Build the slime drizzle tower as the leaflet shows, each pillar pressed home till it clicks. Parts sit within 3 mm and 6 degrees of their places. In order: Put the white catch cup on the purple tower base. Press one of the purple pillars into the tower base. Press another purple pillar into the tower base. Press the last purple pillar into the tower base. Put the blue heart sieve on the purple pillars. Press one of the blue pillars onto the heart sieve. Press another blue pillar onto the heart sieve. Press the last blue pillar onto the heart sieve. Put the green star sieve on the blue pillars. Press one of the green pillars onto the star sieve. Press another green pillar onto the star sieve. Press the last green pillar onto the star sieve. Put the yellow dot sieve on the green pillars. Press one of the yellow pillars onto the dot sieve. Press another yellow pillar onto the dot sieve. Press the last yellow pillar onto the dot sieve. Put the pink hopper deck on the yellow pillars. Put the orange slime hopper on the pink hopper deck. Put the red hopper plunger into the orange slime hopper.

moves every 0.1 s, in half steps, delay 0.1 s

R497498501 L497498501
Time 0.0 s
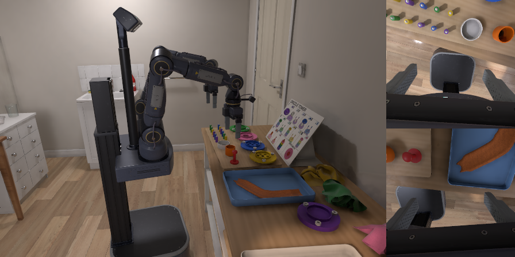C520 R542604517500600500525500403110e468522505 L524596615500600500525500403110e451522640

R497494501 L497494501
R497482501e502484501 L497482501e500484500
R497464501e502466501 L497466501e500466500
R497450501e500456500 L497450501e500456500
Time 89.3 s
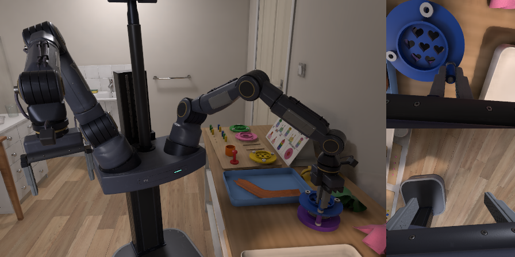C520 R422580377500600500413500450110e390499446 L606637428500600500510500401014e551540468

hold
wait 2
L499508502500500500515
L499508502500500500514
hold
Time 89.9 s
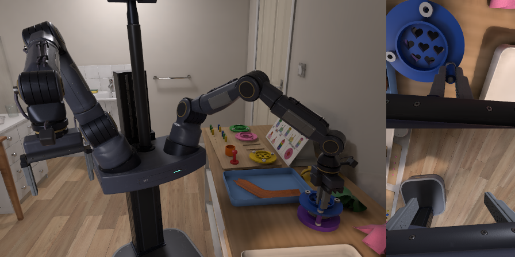C520 R421580377500600500413500450110e390499445 L606638428500600500510500401014e551540468

hold
hold
hold
L499492502
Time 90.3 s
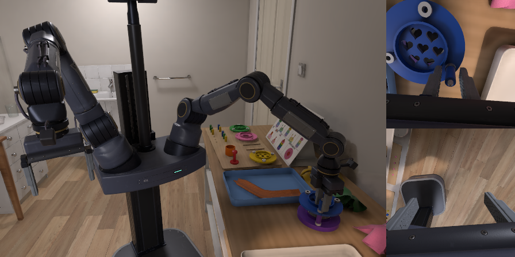C520 R422580377500600500413500450110e390499446 L606639428500600500510500401028e551541468

L499466502
L498434504
L494410517
L488406537
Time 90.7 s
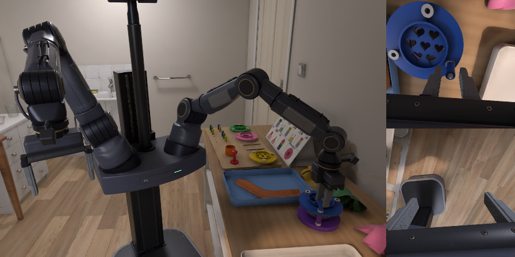C520 R422580377500600500413500450110e390499446 L606630429500600500510500401028e549534471

L479436570
L473474600
L472498615
L472506615
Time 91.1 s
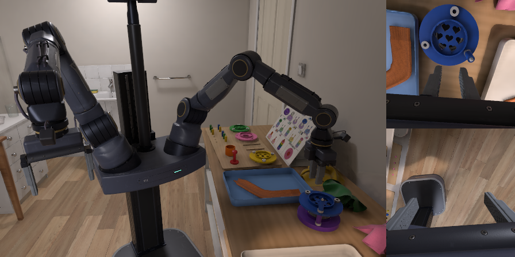C520 R421580377500600500413500450110e390499446 L601619445500600500510500401028e544519483

L470510615
L467510615500500500504
L462510617
L460508612
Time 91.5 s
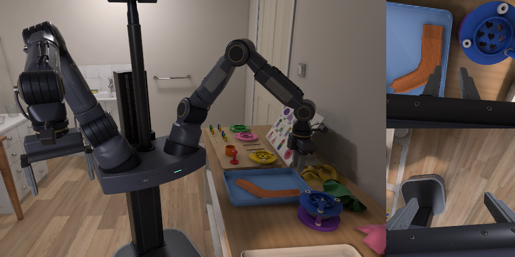C520 R422580377500600500413500450110e390499446 L595621469500600499510499401029e542510497

L465508612502500501497
L468508614
L468508614
L469508612
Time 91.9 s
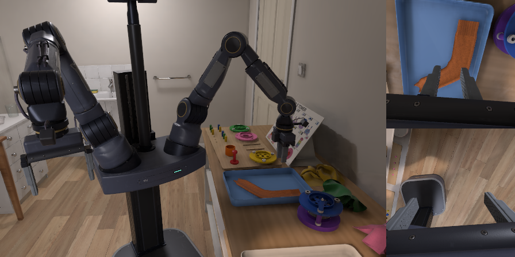C520 R422580377500600500413500450110e390499445 L588623493500600500510500401032e539505510

L469508616
L469508616
L467508615
L469508612
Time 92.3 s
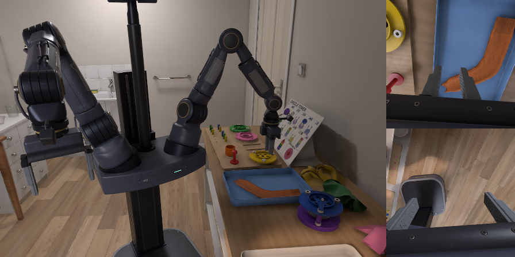C520 R422580377500600500413500450110e390499445 L582625517500600500510500400029e536503522

L470508615
L467508615500500500505
L466506617
L467506615
